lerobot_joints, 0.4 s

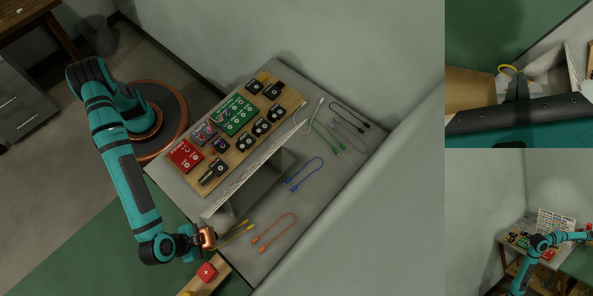R joints 10 24 89 43 70 -94, 894 -1 24, 15 62 -77, -93 35 10, 1. Camera 1059 23 1019, -39 18 -90, 55 84 -7
{"j1.pos": 10.0, "j2.pos": 24.3, "j3.pos": 88.5, "j4.pos": 42.8, "j5.pos": 70.4, "j6.pos": -93.7, "grip.pos": 1}

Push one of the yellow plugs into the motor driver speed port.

{"j1.pos": 10.8, "j2.pos": 24.2, "j3.pos": 88.3, "j4.pos": 42.6, "j5.pos": 71.8, "j6.pos": -93.6, "grip.pos": 0}
